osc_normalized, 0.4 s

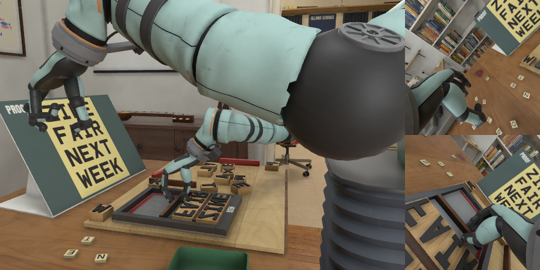R 522 63 37, 0 2 -100, 99 15 0, 14, tips 13 26 105, 18 52 105, 3 53 105. L 571 373 241, 0 0 -100, -100 0 0, 27, tips 13 -12 90, 13 -67 92, 5 -37 62. Base. Camera 261 720 313, 28 -94 -17, -96 -29 0

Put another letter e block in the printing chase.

[-0.002, 0.004, 0.056, 0.000, 0.000, 0.000, 0.65, 0.000, 0.000, 0.000, 0.000, 0.000, 0.000, 0.000, 0.000, 0.000, 0.000, 0.000, 0.000, 0.000, 0.000, 0.000, 0.31, 0.000, 0.000, 0.000, 0.000, 0.000, 0.000, 0.000, 0.000, 0.000, 0.000, 0.000, 0.000]
